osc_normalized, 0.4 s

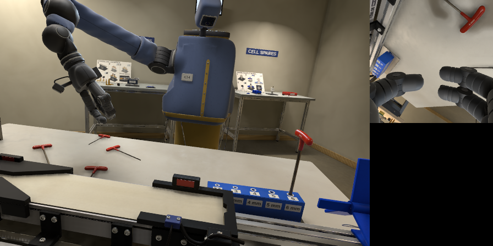R 798 -154 914, -5 58 -82, -70 -60 -38, 20, tips 0 -22 159, 15 20 160, -15 21 160. Base. Camera 1396 182 1087, -95 -17 -25, -20 98 8

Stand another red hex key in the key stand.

[-0.048, -0.285, -0.060, -0.172, 0.196, -0.338, 0.73, 0.000, 0.000, 0.000, 0.000, 0.000, 0.000, 0.000, 0.000, 0.000, 0.000, 0.000, 0.000]
